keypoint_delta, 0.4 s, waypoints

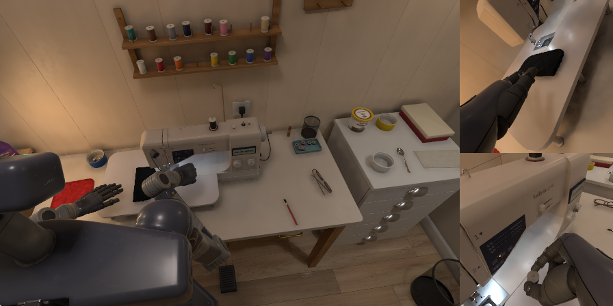R -220 834 599, -29 82 49, 89 5 45, 7, tips 16 31 125, 16 61 126, 7 44 64, -10 42 57, -22 41 53. L -532 912 474, 5 98 19, -53 19 -83, 30, tips 56 -104 74, 27 -144 97, 4 -154 102, -18 -145 97, -39 -123 85. Base. Camera 1749, -3 77 64, 100 4 0

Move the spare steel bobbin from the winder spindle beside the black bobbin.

R428551509520500515510499504t501509498i501492498m500500500r500500500l500500500 L500500500t500500500i500500500m500500500r499501500l500500500 B500500500
